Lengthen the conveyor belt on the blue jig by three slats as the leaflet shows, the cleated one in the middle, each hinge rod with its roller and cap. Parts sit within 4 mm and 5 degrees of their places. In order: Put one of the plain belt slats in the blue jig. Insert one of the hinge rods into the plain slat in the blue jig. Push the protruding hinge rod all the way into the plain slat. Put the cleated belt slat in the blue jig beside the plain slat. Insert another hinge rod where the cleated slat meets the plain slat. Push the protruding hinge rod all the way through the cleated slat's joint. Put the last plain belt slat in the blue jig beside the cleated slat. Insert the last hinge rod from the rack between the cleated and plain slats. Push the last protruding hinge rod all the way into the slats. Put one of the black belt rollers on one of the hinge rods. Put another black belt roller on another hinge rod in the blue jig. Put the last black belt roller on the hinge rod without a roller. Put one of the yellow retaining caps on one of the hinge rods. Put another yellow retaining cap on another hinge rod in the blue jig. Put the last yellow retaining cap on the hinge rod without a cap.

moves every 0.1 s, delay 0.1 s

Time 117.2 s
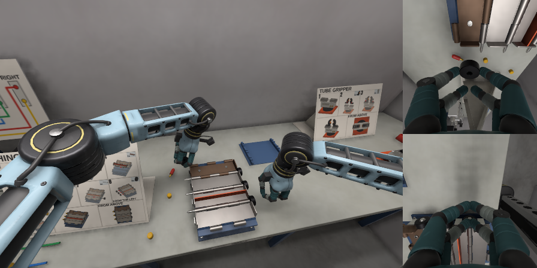C541 R558622310500600502516502401000t519495630i519506630m481505630r481495631e620559267 L477612336463592492517498402030t519522631i519476631m481489627r481509627e441548291

R500518499 L503523501
R499528499 L504530501
R497532500 L503528500
R494526499 L502519499
R492515498
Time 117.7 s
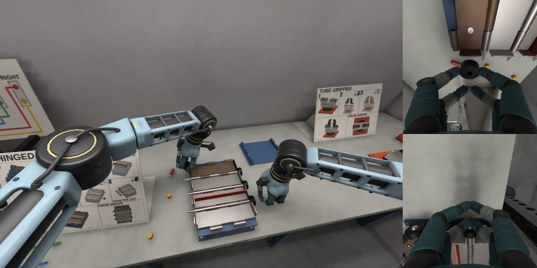C541 R557631310501600502516502401000t519495630i519506630m481505630r481495631e619561269 L478621337463592491518498402030t519522631i519476631m481489627r481509627e444553291

R492506497
hold
hold
R498500499 L499500499
hold
hold
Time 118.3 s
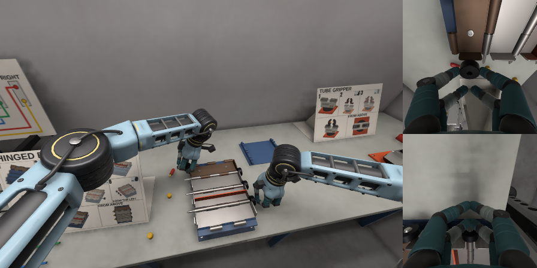C541 R555633310500600502516502401000t519495630i519506630m481505630r481495631e618562270 L479622337463592492518498402030t519522631i519476631m481489627r481509627e444554291

hold
R497499498t500511495i500482491m500483491r500518491 L500502498
R495499498t500510496i500484492m500484492r500516492 L500505498
R494498498t500509496i500485492m500485492r500515492 L499507498
R493498498500499500500i500486493m500486493r500514493 L497508498
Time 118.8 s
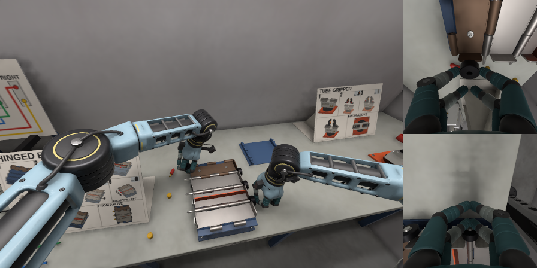C541 R554633310500600502516502401000t519495630i519506630m481506630r481495631e618562271 L479623337463592492517498402030t519522631i519476631m481489627r481509627e444555291

Rt500508496 L496508498
Ri500487493m500487493r500513493 L496508497500500500500
Ri500487494m500487494 L497509498
L499508498
Rm500488494r500513494 L500507498500500501500
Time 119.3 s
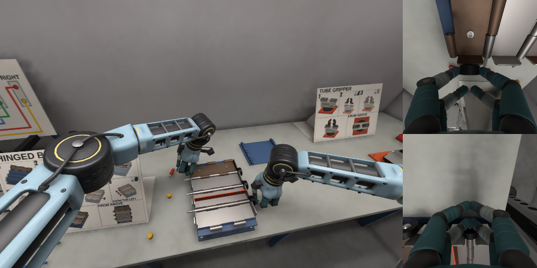C541 R553632310501600502517502401000t519495630i519506631m481506631r481495631e618562272 L478626337463592492518498402030t519522631i519476631m481489627r481509627e444556291

Ri500487494 L499505497500500499500
Rt500507497r500512494 L491504493501500492500
L482503487503500484500
L480503472503500481500
Ri500488494 L482503457503500482500t500492498i499516495
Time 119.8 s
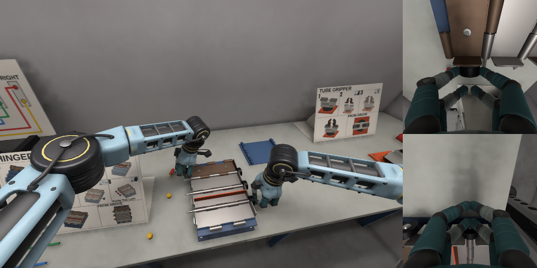C541 R553632310500600502517502401000t519495630i519506631m481506631r481495631e617562271 L475629334473596494517498401030t519522631i519476631m481489627r481509627e432556291

L488503445502500484500
L493503438502500486500
L496503436501500487500
L497504436501500488500
L500507439500500490500
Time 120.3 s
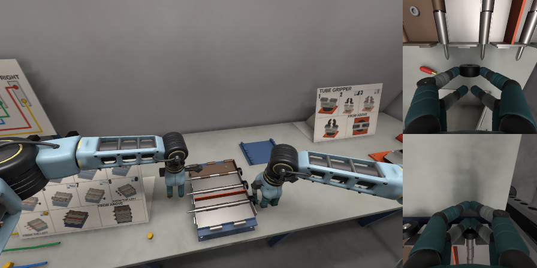C541 R554632310500600502517502401000t519495630i519506631m481506631r481495631e618562272 L473631313491600498516499401030t519522631i519477631m481489627r481509627e410555285

L503509444500499492500
L505509457
L505508470
L504505482499500498500
L502503490
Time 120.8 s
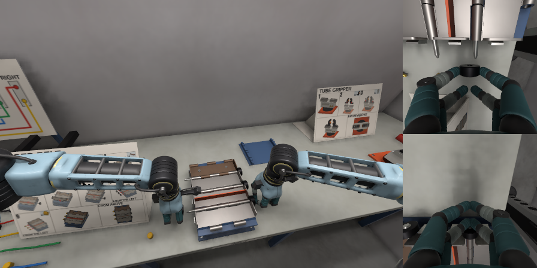C541 R554632310500600502517502401000t519495630i519506631m481506631r481495631e618562272 L475634297498600498517499401030t519522631i519477631m481489627r481509627e404557282

hold
hold
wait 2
L500499499t500490497i499518494m500503499r500498499
L502498499t500486495i499524491m500509496r500492496
L504498500t500485495i499525491r500492496
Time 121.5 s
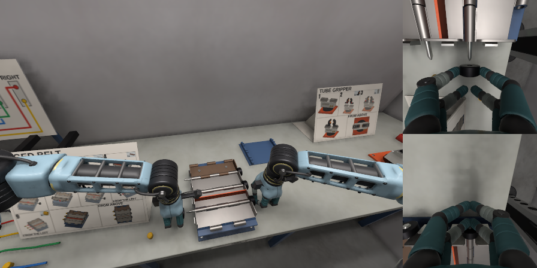C541 R554632310500600502517502401000t519495630i519506631m481506631r481495631e618562272 L475635296499600498517498401030t519522631i519477631m481491627r481508627e404558282

L506497500500500501500t500483495i499526490m500508497r500492497
L506498500i499526490
L507498500
L507499500
L507499500
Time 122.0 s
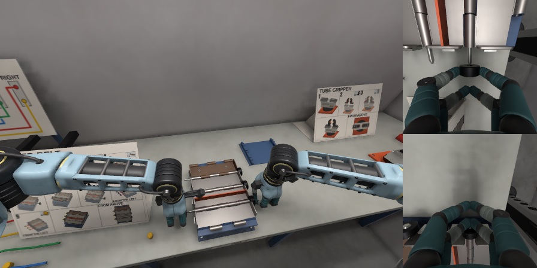C541 R554632310500600502517502401000t519495630i519506631m481506631r481495631e618562272 L478634297498600497517498401029t519522631i519477631m481494626r481506626e407558283

L507500500500500499500
L507500500
L507500500
L506500501
L507500500
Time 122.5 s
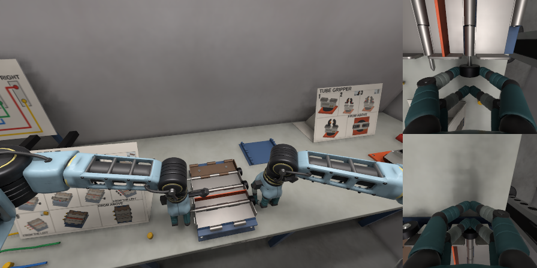C541 R554632310501600502517502401000t519495630i519506631m481506631r481495631e618562272 L481634297498600497517497401029t518522631i519477631m481494626r481506626e410558284

L507499500
L506499500
L504500500
L502500500
hold
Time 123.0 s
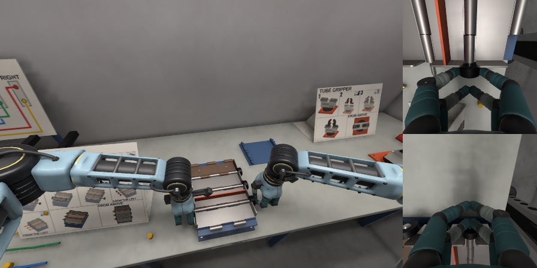C541 R554632310500600502517502401000t519495630i519506631m481506631r481495631e618562272 L483635298498600497517497401029t518522631i519477631m481494626r481506626e412558285

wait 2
Lt500487496i499520493m500505497r500495497
L497499498t500496499i500507498m500502499r500498499
Lt500501500i500499500m500499500r500501500
L496497498t500503500i500497500m500497500r500503500
R500499499 L494492498t500505500i500495500m500495501r500505501
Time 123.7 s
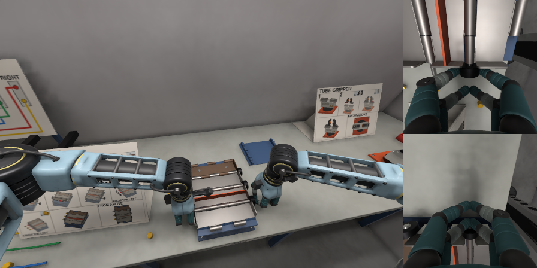C541 R553632310500600502517502401000t519495630i519506631m481506631r481495631e618562272 L483634298498600497517498401033t518524631i519475631m481492627r481507627e411558285

R502499499 L493487498t500507500i500493500m500486503r500515503
R505499500 L492482498t500503500i500496500m500485504r500516504
R506499500 L492481498i500501500m500487503r500514503
R506499500 L494484499t500499500m500492502r500509502
R504499499 L496488499m500495501
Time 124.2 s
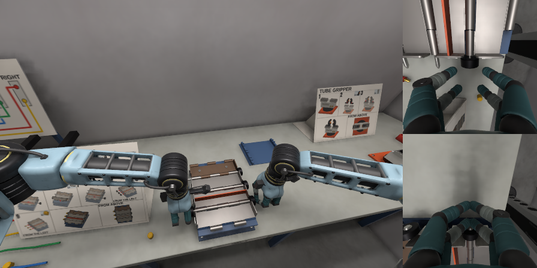C541 R555632310500600502517502401000t519495630i519506631m481506631r481495631e619562270 L481629298499600497517498401042t518529631i519471631m481476631r481525631e409556284

hold
Lm500498500r500502500
hold
hold
L492487501500498500500t500501500i500498500m500498500r500502500e493490496
R500500499 L484473504501496500500m500498500
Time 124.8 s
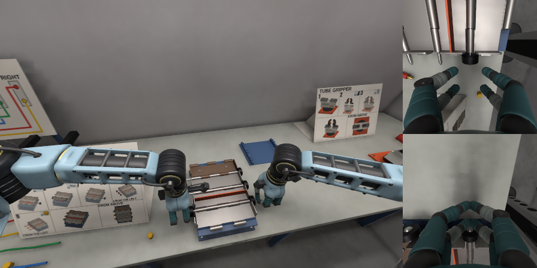C541 R556632310500600502517502401000t519495630i519506631m481506631r481495631e619562270 L480627298498600497517498401040t518528631i519472631m481473631r481528631e408554284

L471452508501493500500
L461436511500490500500
L454425513500489500500
L450421514500488500500
L446423514499487501500
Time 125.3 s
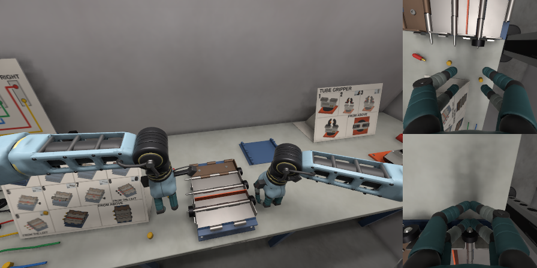C541 R556632310500600502517502401000t519495630i519506631m481506631r481495631e619562270 L469607301499600498527498404043t518529631i519470631m481471631r481529631e397544275

L441429512499484501500
L430444507499481501500e467486458
L419460502500478501500e463494450
L411477496500476501500
L407488491500474501500
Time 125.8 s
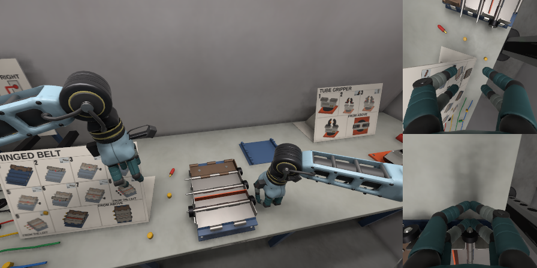C541 R556632310500600502517502401000t519495630i519506631m481506631r481495631e619562270 L444584305500600498548498412043t518529631i519470631m481471631r481529631e383539258

L405495489499474501500
L404497489499473501500
L404498489499473501500
L403498489500473501500
L402499488500473501500
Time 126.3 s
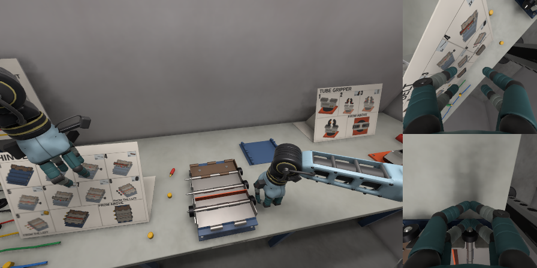C541 R556632310500600502517502401000t519495630i519506631m481506631r481495631e619562270 L409582302501600498575497434043t518529631i519470631m481471631r481529631e374547237

L401499488500473501500
L400500488499473501500
L400500489499473502500
L401500489499473502500
L403502489500473502500
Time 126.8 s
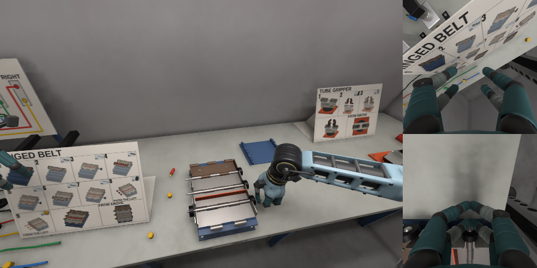C541 R556632310500600502517502401000t519495630i519506631m481506631r481495631e619562270 L373581298503600498593496463043t518529631i519470631m481471631r481529631e372550228

L407512486500474502500
L413526483500475502500e501500503
L425547480500479502500e500504497
L438564478500482502500
L450577477500486503500
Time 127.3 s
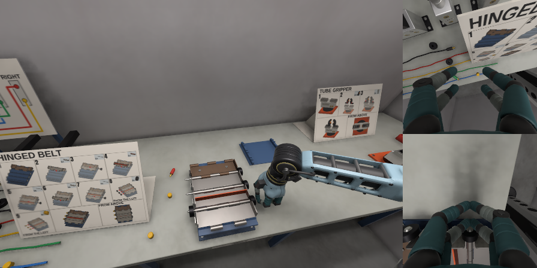C541 R556632310500600502517502401000t519495630i519506631m481506631r481495631e619562270 L340590293504600498600496494043t518529631i519470631m481471631r481529631e372551228

L457584477500487503500
L461586477500488502500
L463585477500489502500
L468578479501490502500
L473569482501492502500
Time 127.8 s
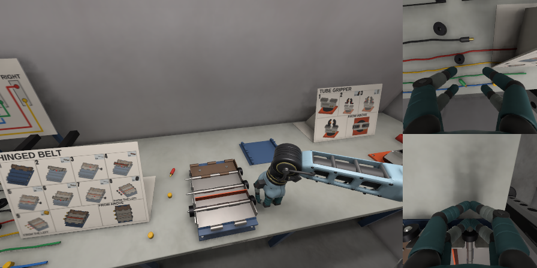C541 R556632310500600502517502401000t519495630i519506631m481506631r481495631e620562270 L324621286504600498599496511043t518529631i519470631m481471631r481529631e372557230

L482553487
L490537492
L495523495
L499513497
L500507498500499501500
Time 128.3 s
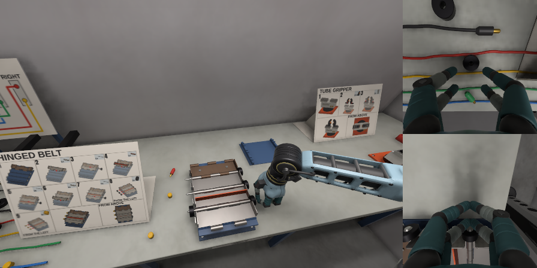C541 R556632310501600502517502401000t519495630i519506631m481506631r481495631e620562270 L319639282503600499599497516043t518529631i519470631m481471631r481529631e373561234

hold
hold
hold
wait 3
L502498500
L503498500
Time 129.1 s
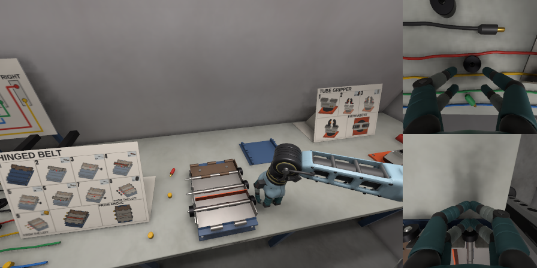C541 R556632310501600502517502401000t519495630i519506631m481506631r481495631e620562270 L318641282502600499598498517043t518529631i519470631m481471631r481529631e373561235

hold
hold
hold
hold
L502504500
L503509501500501500500
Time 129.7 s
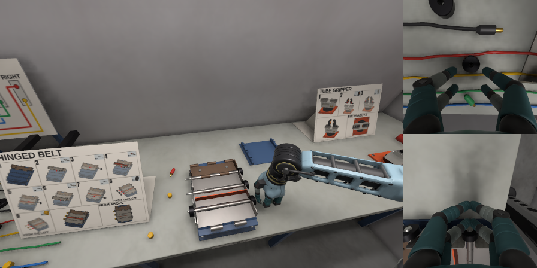C541 R556632310501600502517502401000t519495630i519506631m481506631r481495631e620562270 L319640282502600499598498517043t518529631i519470631m481471631r481529631e373561234

L503513501
L502513501
L502511500
L502507500t500494500i500506500m500506500r500494500
L501504499t500488500i500512500m500512500r500488500
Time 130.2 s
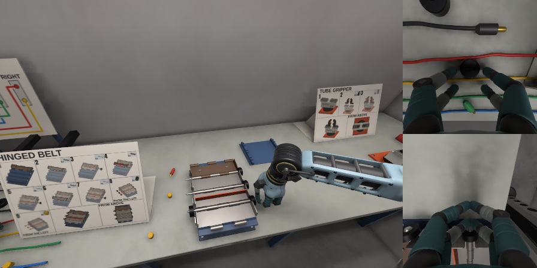C541 R556632310501600502517502401000t519495630i519506631m481506631r481495631e620562270 L319645283503600499599498516041t518528631i519471631m481472631r481528631e373563236

L501502499t500489500i500512500
L501501499t500497499i500505499m500504499r500496499
Lt500495498i500509497m500505498r500495498
Lt500493497i500514495m500508497r500492497
Lt500493497m500507497r500493497
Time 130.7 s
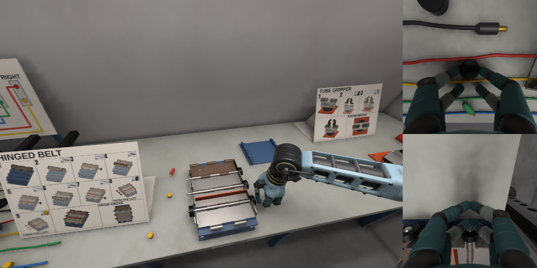C541 R556632310500600502517502401000t519495630i519506631m481506631r481495631e619562270 L319646283502600499599498516030t518522631i519476631m481484629r481516629e373563237

Lt500489497i500516496m500508498r500492498
Lm500505499
Lr500497499
hold
R500498501 L501498499
R500489510 L501486500
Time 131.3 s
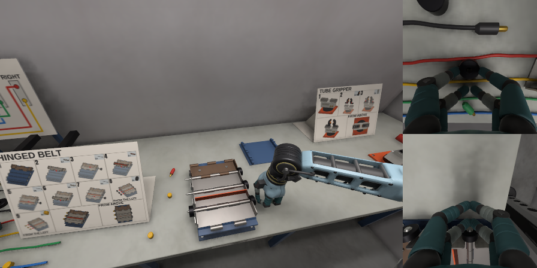C541 R556632310500600502517502401000t519495630i519506631m481506631r481495631e619562270 L319646283502600499599498516030t518522631i519476631m481492627r481509627e373563237

R500482521 L503470501
R500488537501501499500 L509448507500502500500
R500500545e485502528 L516430512500504500500
R496510538e484506527 L522419517500507500500
R492512525501500500500e487505521 L525413520500508500500
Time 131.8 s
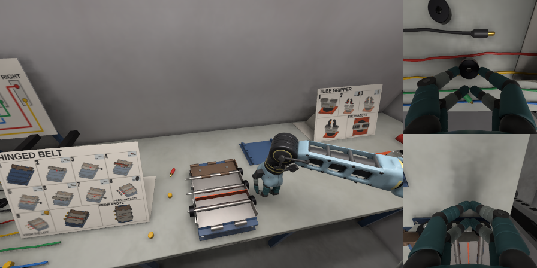C541 R556629321501600502516502401000t519495630i519506631m481506631r481495631e616562277 L322631285502600499599498514030t518521631i519476632m481492627r481509627e372558230

R492509511 L526411521500508500500
L527411521499508500500
L527410520499508499500e504480516
L527411519499508499500e505475523
L529412520499508499500
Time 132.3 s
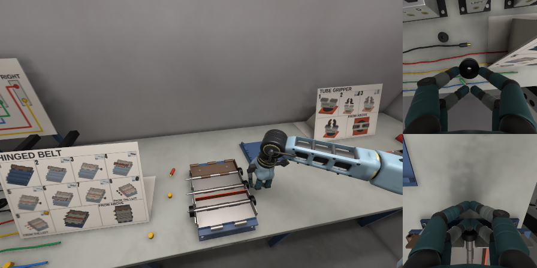C541 R554632325501600503516502401000t519495630i519506631m481506631r481495631e614563280 L331598293502600499600498503030t518521631i519476632m481492627r481509627e373551232

L532415521500509500500
L544424524500513500500
L558436527500516500500t500491498i500517495
L573456529499520500500
L583474530499523500500e507488515
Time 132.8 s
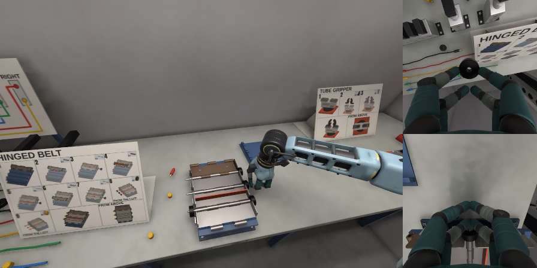C541 R554632325501600503517502401000t519495630i519506631m481506631r481495631e614563280 L346569302502600499599498488030t518521631i519476632m481492627r481509627e376542240

L588489530499524500500e506493514
L590496529499525499500e508491517
L591499529500525499500e510492523
L592499529500525498500
L592499529500525498500
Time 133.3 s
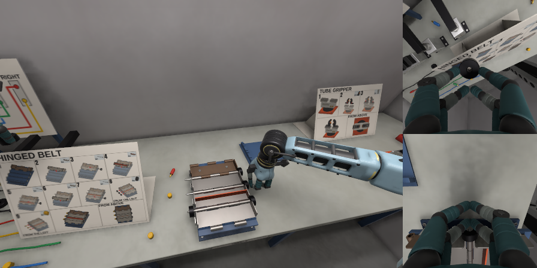C541 R554632325501600503517502401000t519495630i519506631m481506631r481495631e614563280 L377565314500600497591499458030t518522631i519476632m481492627r481509627e378539247

L593499529500525498500e523484537
L593500529500525498500e528481539
L594500529500525499500
L593500528500525499500
L592501527500526499500
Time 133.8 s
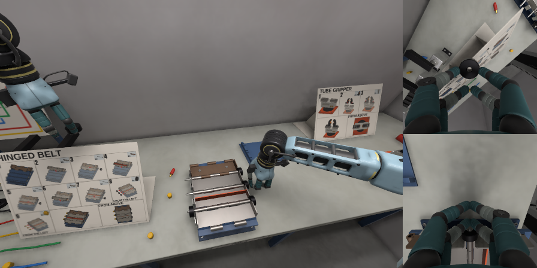C541 R554632325501600503517503401000t519495630i519506631m481506631r481495631e613563280 L411565326499600497573498431030t518522631i519476632m481492627r481509627e389532261

L590502527500526499500
L589506526500525498500
L585518523500524498500e551500538
L581532518501523498500
L571550511501520499500
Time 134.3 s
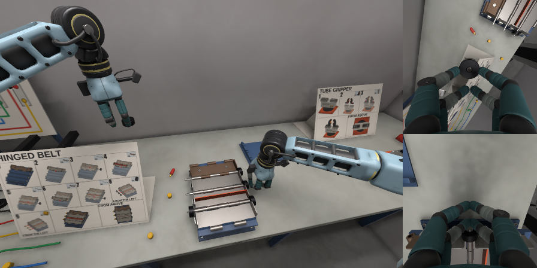C541 R553632325501600503517502401000t519495630i519506631m481506631r481495631e613563280 L444567337499600496547497412030t518522631i519476632m481492627r481509627e407531277

L561564504501516499500
L551575499501514499500
L545580495500512499500
L542582493500512499500
L541581492500511498500
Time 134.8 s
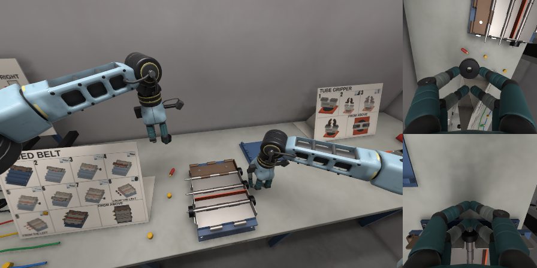C541 R553632325501600503517503401000t519495630i519506631m481506631r481495631e613563280 L465592339497600497528498404030t518522631i519476632m481492627r481509627e415541285

L537576492501510498500
L531568492501508498500
L520553493
L512537495
L506523497
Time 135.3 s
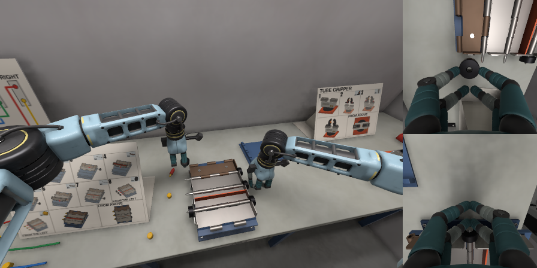C541 R553632325501600503516503401000t519495630i519506631m481506631r481495631e613563280 L477619337498600497518498402030t518522631i519476632m481492627r481509627e421552288

L503513498
hold
hold
hold
hold
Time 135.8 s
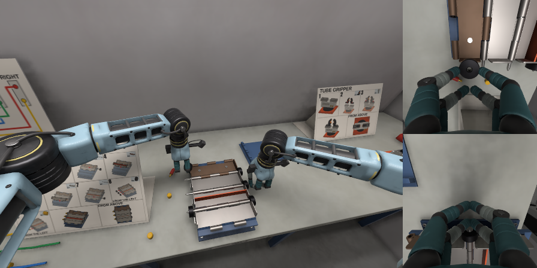C541 R553632325501600503516503401000t519495630i519506631m481506631r481495631e613563280 L479623337499600497517498401030t518522631i519476632m481492627r481509627e422554289

hold
hold
L498499499
L497500498
hold
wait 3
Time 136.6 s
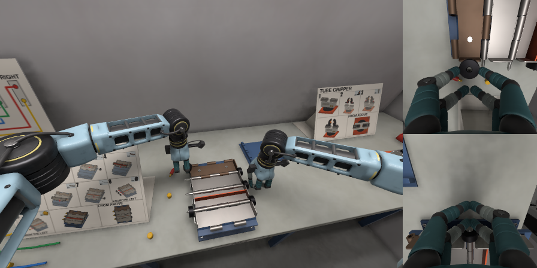C541 R553632325501600503517503401000t519495630i519506631m481506631r481495631e613563280 L478624337499600497517498401030t518522631i519476632m481492627r481509627e421554289

R497500499 L498502499
R494500499 L497506499500501501500
R492500499 L495508499499501506500
R491500499 L496509498498500511500
R493500499 L498509498498500515500
L501509499497500517500
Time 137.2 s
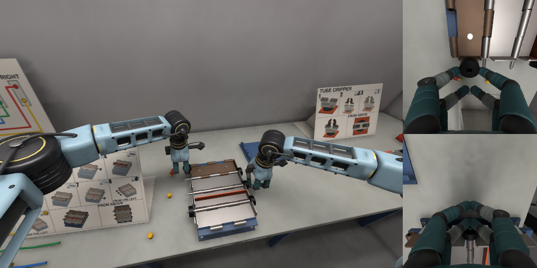C541 R551632325501600503516503401000t519495630i519506631m481506631r481495631e612564281 L477626337492600496517498401030t518522631i519476632m481492627r481509627e425555290

L503508500497500517500
L504507500497500518500
L504505500498500518500
L503503499498500516500
L492502493500500503500
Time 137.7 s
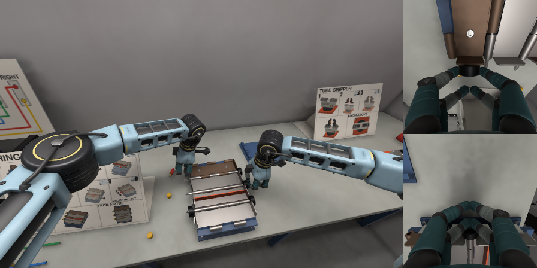C541 R551632325501600503516502401000t519495630i519506631m481506631r481495631e612564282 L477628337470595492517497402030t518522631i519476632m481492627r481509627e440556291

L482503484503500489500
L476503468504500478500
R497499498500500500500 L477504452504500475500
L485506442503500477500
L493510440502500481500
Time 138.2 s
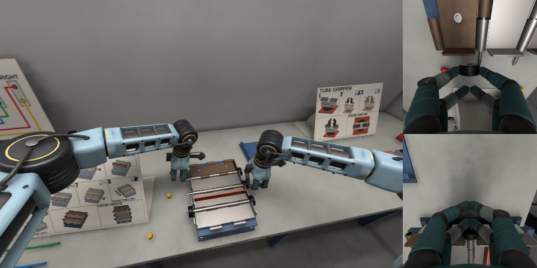C541 R551632325501600503516502401000t519495630i519506631m481506631r481495631e612564281 L472631328485599496517498401030t518522631i519476632m481492627r481509627e416555287

L500511451
L503510465500500493500
L503507479
L502504488
Lt500491497i500517494
